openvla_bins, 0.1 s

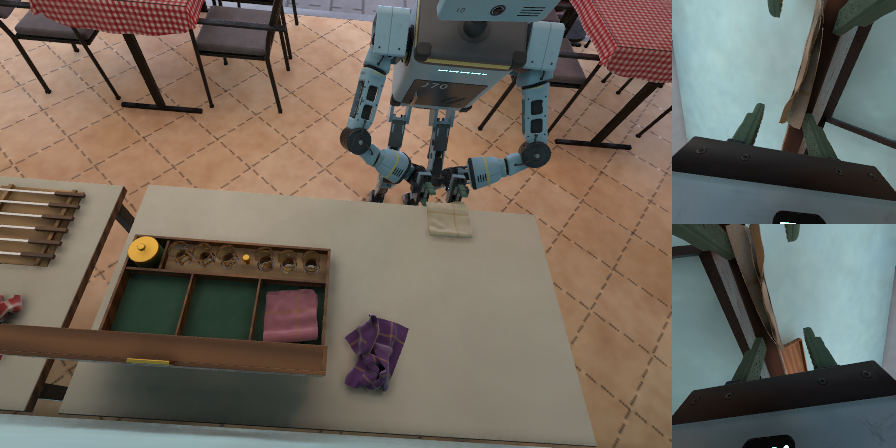R 336 -85 1259, 6 54 -84, 8 -84 -54, 53. L 448 -77 1262, -9 53 -84, -8 84 53, 54. Base. Camera 1022, 6 -50 -86

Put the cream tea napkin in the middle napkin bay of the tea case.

128 127 127 129 128 128 124 128 127 127 128 128 128 124 128 128 128
